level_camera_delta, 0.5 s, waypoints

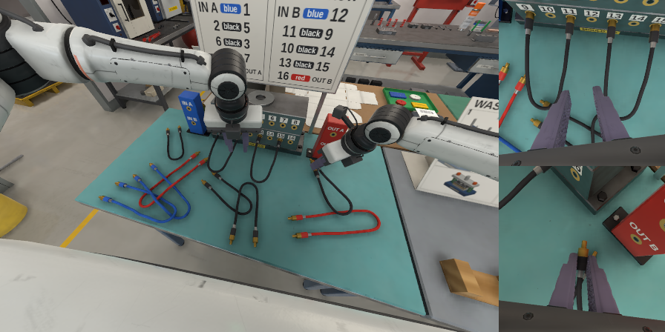R 233 448 356, -15 93 34, 92 0 39, 15. L -36 374 369, 0 96 29, 100 1 -2, 34. Base. Head 10 52. Camera 1358, 0 79 62, 100 0 0

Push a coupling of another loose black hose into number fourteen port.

R467488484498529507486 L500500500500500500500 B500500500 E500500
